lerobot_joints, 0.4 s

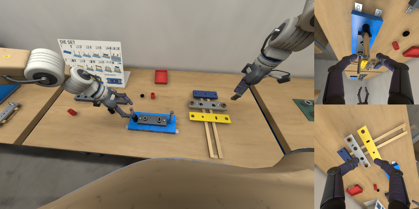R joints 137 58 -131 117 -79 20 7, 330 -400 236, 0 0 -100, -71 71 0, 36, tips 0 -27 146, 0 26 147. L joints 105 30 -120 110 -33 10 -7, 370 75 162, 0 -53 -85, 100 1 -1, 47, tips 0 32 145, 0 -31 146. Torso joints 540. Base. Head -9 56. Camera 89 -12 597, 55 -8 -83, -15 -99 0
{"right_j1.pos": 136.6, "right_j2.pos": 58.2, "right_j3.pos": -130.9, "right_j4.pos": 117.1, "right_j5.pos": -79.3, "right_j6.pos": 19.5, "right_j7.pos": 7.4, "right_grip.pos": 28, "right_thumb_x.pos": 0.0, "right_thumb_y.pos": -26.5, "right_thumb_z.pos": 145.8, "right_index_x.pos": 0.0, "right_index_y.pos": 26.0, "right_index_z.pos": 146.7, "left_j1.pos": 105.2, "left_j2.pos": 29.8, "left_j3.pos": -120.0, "left_j4.pos": 110.2, "left_j5.pos": -32.8, "left_j6.pos": 9.6, "left_j7.pos": -7.3, "left_grip.pos": 37, "left_thumb_x.pos": 0.0, "left_thumb_y.pos": 32.1, "left_thumb_z.pos": 145.5, "left_index_x.pos": 0.0, "left_index_y.pos": -31.3, "left_index_z.pos": 146.5, "t1.pos": 540.0, "forward.pos": 0.0, "left.pos": 0.0, "turn_left.pos": 0.0, "pan.pos": -8.7, "tilt.pos": 56.3}

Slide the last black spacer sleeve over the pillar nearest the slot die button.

{"right_j1.pos": 136.4, "right_j2.pos": 58.1, "right_j3.pos": -130.9, "right_j4.pos": 117.1, "right_j5.pos": -79.2, "right_j6.pos": 19.5, "right_j7.pos": 7.5, "right_grip.pos": 29, "right_thumb_x.pos": 0.0, "right_thumb_y.pos": -26.3, "right_thumb_z.pos": 145.8, "right_index_x.pos": 0.0, "right_index_y.pos": 26.6, "right_index_z.pos": 147.0, "left_j1.pos": 106.9, "left_j2.pos": 35.1, "left_j3.pos": -121.8, "left_j4.pos": 104.4, "left_j5.pos": -34.3, "left_j6.pos": 18.3, "left_j7.pos": -15.0, "left_grip.pos": 37, "left_thumb_x.pos": 0.0, "left_thumb_y.pos": 32.3, "left_thumb_z.pos": 145.5, "left_index_x.pos": 0.0, "left_index_y.pos": -31.5, "left_index_z.pos": 146.5, "t1.pos": 540.2, "forward.pos": -0.1, "left.pos": -0.2, "turn_left.pos": 0.0, "pan.pos": -8.8, "tilt.pos": 56.3}
